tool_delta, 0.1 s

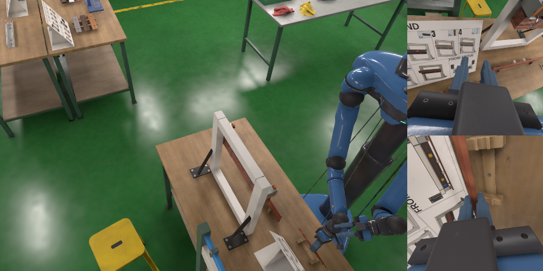R 616 1580 557, -40 86 -33, 79 50 35, 11. L 623 1276 528, -83 55 10, 1 -17 98, 25. Base. Camera 2521, 2 77 64, 100 -3 0

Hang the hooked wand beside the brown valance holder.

R505495499500496501490 L500500500 B500500500
